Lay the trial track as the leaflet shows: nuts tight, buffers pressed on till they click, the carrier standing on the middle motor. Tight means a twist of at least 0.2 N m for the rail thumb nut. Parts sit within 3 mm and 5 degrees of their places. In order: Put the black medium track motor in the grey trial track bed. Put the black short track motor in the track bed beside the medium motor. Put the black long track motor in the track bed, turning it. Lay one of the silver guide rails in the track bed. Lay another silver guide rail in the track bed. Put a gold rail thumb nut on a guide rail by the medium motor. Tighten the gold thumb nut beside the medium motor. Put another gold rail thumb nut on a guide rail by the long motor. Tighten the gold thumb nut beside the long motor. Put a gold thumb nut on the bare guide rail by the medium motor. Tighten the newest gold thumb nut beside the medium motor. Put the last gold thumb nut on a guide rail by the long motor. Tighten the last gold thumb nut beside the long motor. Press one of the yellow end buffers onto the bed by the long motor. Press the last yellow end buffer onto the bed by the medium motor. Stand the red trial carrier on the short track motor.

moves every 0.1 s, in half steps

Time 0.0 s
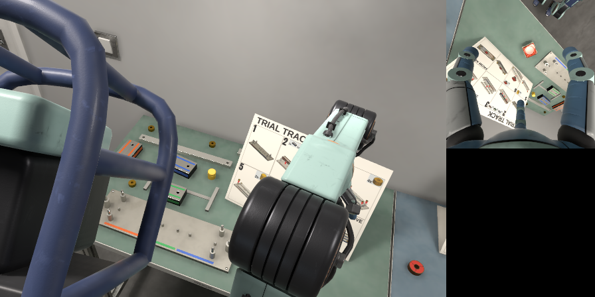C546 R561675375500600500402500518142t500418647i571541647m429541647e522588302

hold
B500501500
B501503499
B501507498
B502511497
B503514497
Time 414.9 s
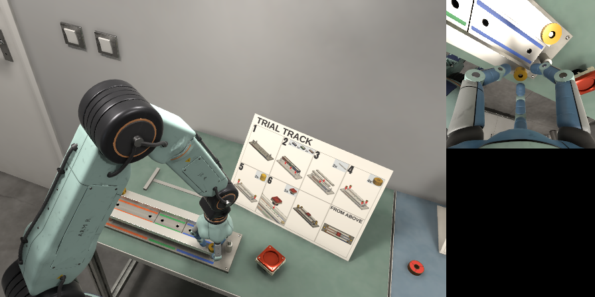C546 R506736384500600500595500469038t500473647i524514647m477513646e465601358

R502480499500498500500
R501474502500492500500
R496472506500484500500
R484474513500476500500
R473480519500470500500
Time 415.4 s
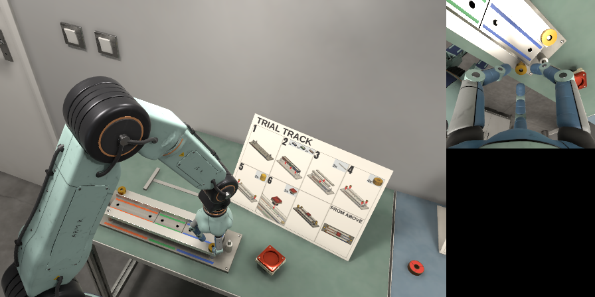C546 R504729385500600501598500480038t500473647i524514647m477513646e461598355

R465486526500466500500
R460494529500464500500
R456498530500462500500
R456500530500462500500
R458500529500462500500
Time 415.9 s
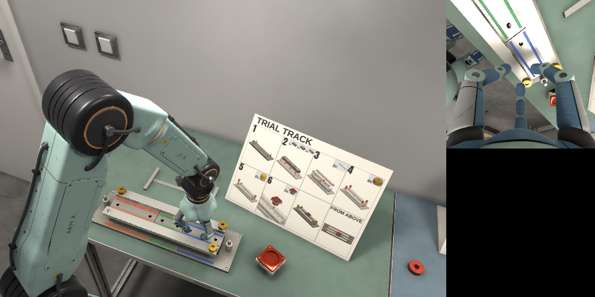C546 R494727393501600500599499515038t500473647i524514647m477513646e454596357

R458500529501462502500
R458500529501464502500
R460500529500464500500
R459500527500462500500
R456500526501462502500
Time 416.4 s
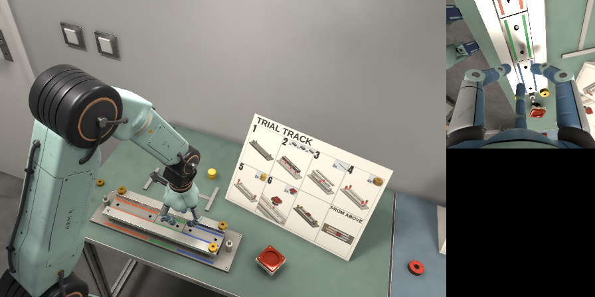C546 R482727401501600500587499548038t500473647i524514647m477513646e450595359

R457500527501464502500
R455500528500462500500
R455500528500462500500
R455500528501464502500
R457500527501464502500
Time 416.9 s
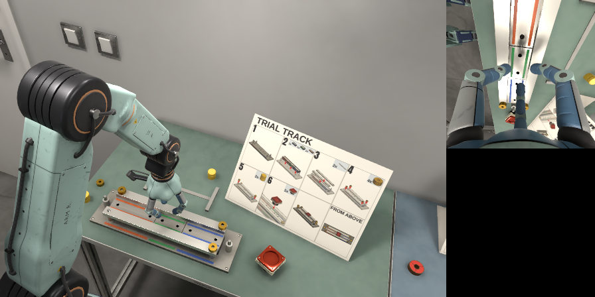C546 R470727408500600500565500576038t500473647i524514647m477513646e445595362

R458498529500462500500
R458498529500462500500
R460500529501464502500
R458502529501462502500
R457502527500462500500
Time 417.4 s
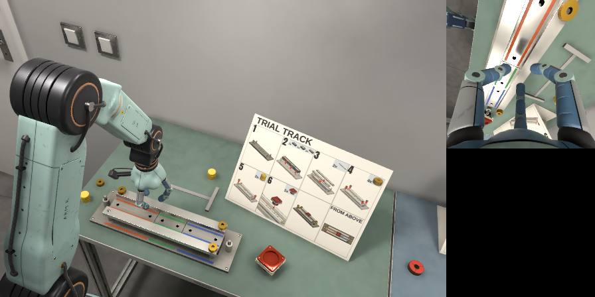C546 R458727416500600500535500594038t500473647i524514647m477513646e441596365

R455500528500462500500
R456500530500462500500
R458500529501464502500
R458500529501464502500
R460500529500464500500
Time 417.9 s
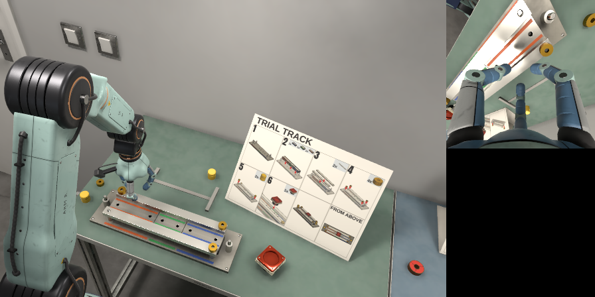C546 R446727424500600500500500600038t500473647i524514647m477513646e436598369

R458502529500462500500
R456502530501462502500
R456500530501462502500
R458500531500462500500
R458502531500462500500
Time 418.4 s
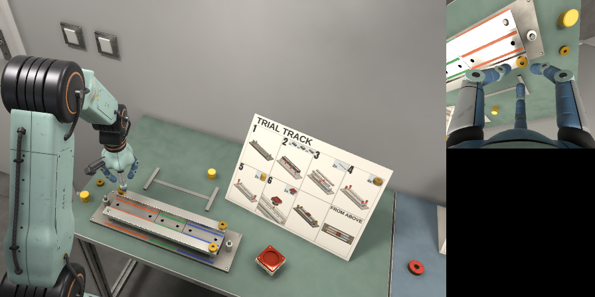C546 R435728432500600500464500593038t500473647i524514647m477513646e432600374

R458502529500464500500
R456502530501462502500
R457500527501462502500
R459500527500464500500
R458502529502464499500
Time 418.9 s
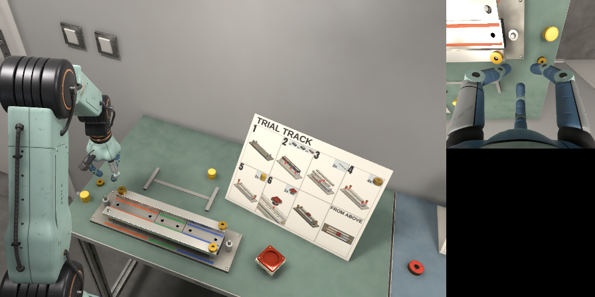C546 R423728440500600500434500575038t500473647i524514647m477513646e427603379

R458502529503462501500
R458508529501462502500
R461516528500464500500
R468528523500462500500
R476538516500464500500
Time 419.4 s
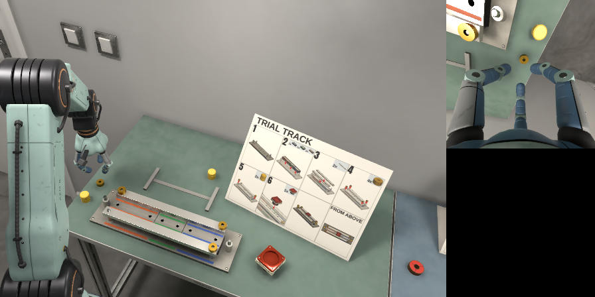C546 R413731447500600500412500548038t500473647i524514647m477513646e422608385

R487544510500472500500
R494544502500482500500
R498540501501490502500
R500534500
R500528500
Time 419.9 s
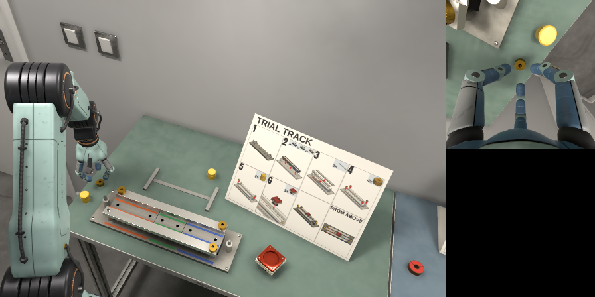C546 R411743449500600500406500533038t500473647i524514647m477513646e420615392

R500522500
R500516500
R500510500
hold
hold
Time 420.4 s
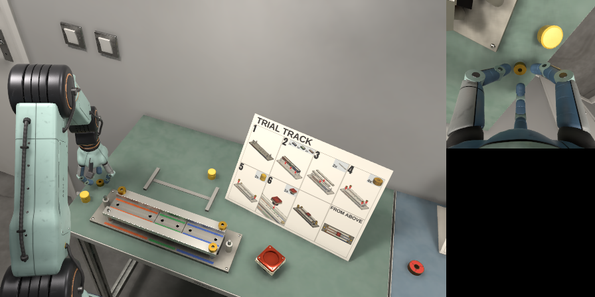C546 R411747449500600500406500533038t500473647i524514647m477513646e420617394

hold
R502502499
R504506499
R506508498
R504510499
R502510499
